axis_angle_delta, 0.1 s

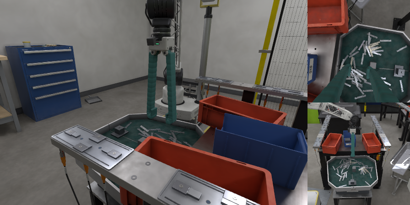R 758 349 200, -1 2 -100, 2 -100 -2, 66. Camera 1304 721 510, -75 -56 -36, -61 80 1

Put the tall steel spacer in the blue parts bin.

position: 0.6 -4.5 -2.7; rotation: -0.92 -0.33 -0.22 1.0
